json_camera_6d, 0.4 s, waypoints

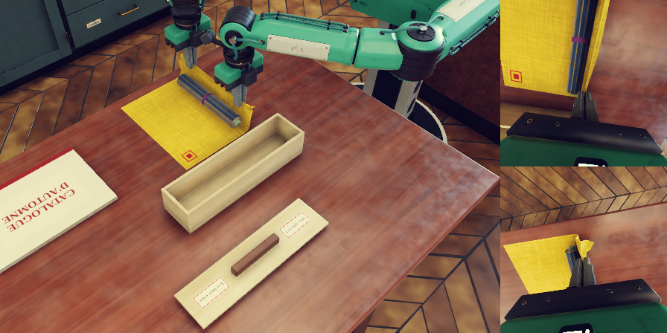R -154 -272 1345, -1 65 76, 73 -51 45, 2. L -26 -162 1254, -1 65 76, 73 -52 44, 2. Camera 922, 1 -65 -76
{"right": {"position": [-0.154, -0.272, 1.345], "rotation": [-0.683, -0.560, 0.469, 0.730, -0.514, 0.450], "gripper": 0.002}, "left": {"position": [-0.026, -0.162, 1.254], "rotation": [-0.679, -0.564, 0.471, 0.735, -0.516, 0.441], "gripper": 0.002}}

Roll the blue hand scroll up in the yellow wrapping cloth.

{"right": {"position": [-0.169, -0.261, 1.335], "rotation": [-0.683, -0.561, 0.468, 0.731, -0.512, 0.451], "gripper": 0.000}, "left": {"position": [-0.042, -0.152, 1.245], "rotation": [-0.679, -0.564, 0.471, 0.734, -0.514, 0.444], "gripper": 0.000}}
